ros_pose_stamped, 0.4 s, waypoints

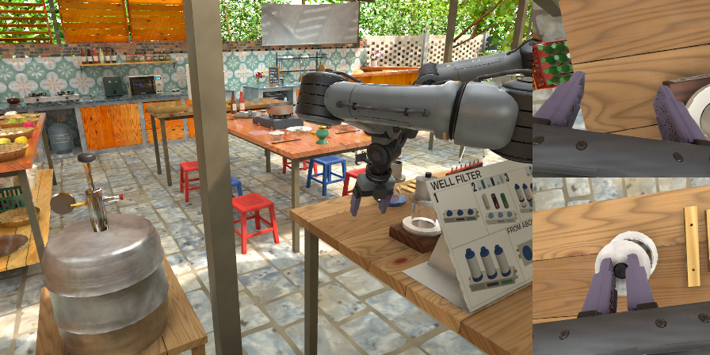R 729 -153 1009, 40 5 -92, 12 -99 0, 16. L 527 118 906, 33 -9 -94, -25 -97 0, 80. Base. Camera -286 798 1354, 87 -38 -32, -41 -91 -3
right_pose: {position: {x: 0.7292, y: -0.1530, z: 1.0094}, orientation: {x: -0.977, y: -0.058, z: -0.203, w: 0.014}}
right_gripper: {position: 0.0164}
left_pose: {position: {x: 0.5271, y: 0.1185, z: 0.9065}, orientation: {x: 0.976, y: -0.126, z: 0.174, w: 0.022}}
left_gripper: {position: 0.0801}
base: {forward: 0.0000, left: 0.0000, turn_left: 0.000}

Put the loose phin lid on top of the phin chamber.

right_pose: {position: {x: 0.7363, y: -0.1635, z: 0.9975}, orientation: {x: -0.977, y: -0.057, z: -0.204, w: 0.014}}
right_gripper: {position: 0.0095}
left_pose: {position: {x: 0.5273, y: 0.1183, z: 0.9064}, orientation: {x: 0.976, y: -0.126, z: 0.174, w: 0.022}}
base: {forward: 0.0000, left: 0.0001, turn_left: 0.000}
